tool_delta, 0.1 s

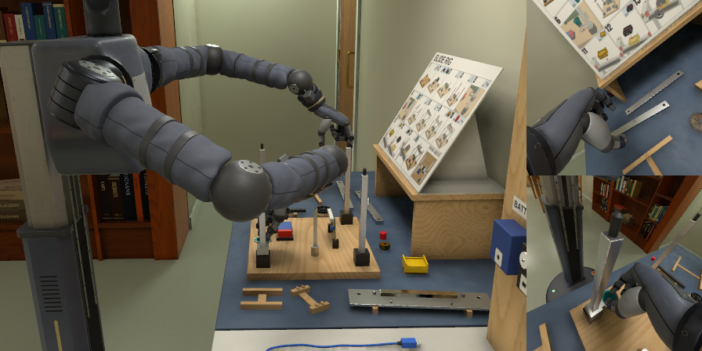R -7 465 1039, -34 92 -19, -57 -4 82, 1, tips 16 35 124, 16 59 125, 6 44 74, -10 40 66, -21 39 59. L 206 389 1462, 0 100 0, -100 0 1, 35, tips 15 -12 124, 15 -81 125, 7 -44 74, -10 -40 66, -21 -39 60. Base. Camera 1362, -1 30 95, 100 2 0

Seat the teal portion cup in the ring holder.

R500499506498499504509t498491502i500500500m500500500r500500500l500500499 L501499500500500500499t500500500i500500500m500500500r500500500l501500500 B500500500
